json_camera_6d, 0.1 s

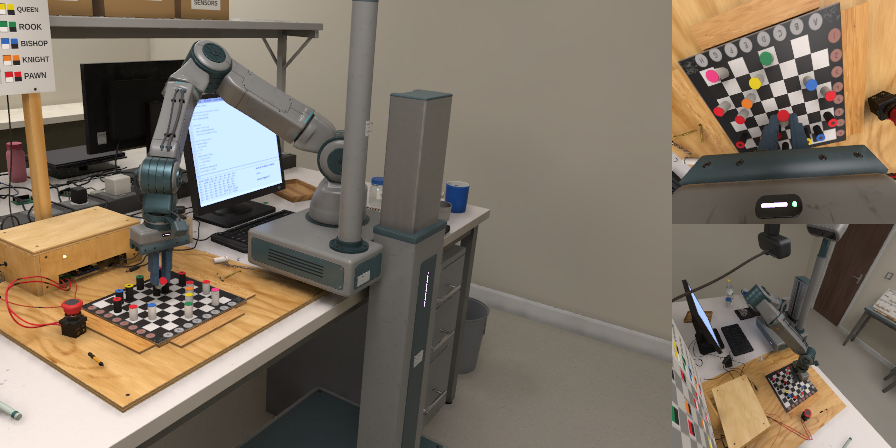R -368 112 1296, -10 93 37, -71 19 -68, 15. Base. Camera 622, 6 -94 -33
{"arm": {"position": [-0.368, 0.112, 1.296], "rotation": [0.699, 0.327, -0.635, -0.707, 0.191, -0.680], "gripper": 0.015}, "base": [0.000, 0.000, 0.000]}

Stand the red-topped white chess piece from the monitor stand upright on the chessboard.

{"arm": {"position": [-0.369, 0.111, 1.298], "rotation": [0.650, 0.014, -0.760, -0.750, 0.173, -0.638], "gripper": 0.000}, "base": [0.000, 0.000, 0.000]}
